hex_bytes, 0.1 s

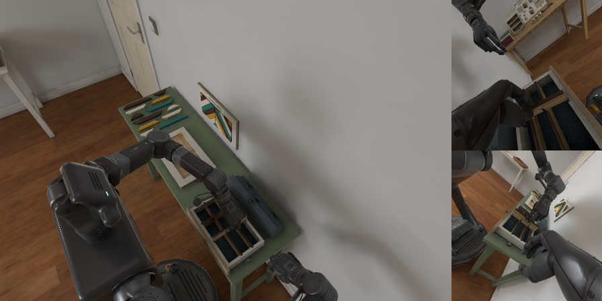R 159 1010 260, -6 99 8, -56 -10 82, 19, tips 15 30 124, 24 64 125, 6 64 126, -10 40 65, -21 39 59. L 0 1073 462, 1 100 -2, -63 3 78, 2, tips 14 -38 125, 25 -54 126, 6 -56 125, -10 -41 60, -22 -40 55. Base. Camera 1185, -2 78 62, 100 2 0

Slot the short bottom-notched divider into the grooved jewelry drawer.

800800800800800800CDF8008008008008008008008008008008008008008008008037FF825800800800FFF800800800800800800800800800800800800800800800800800800
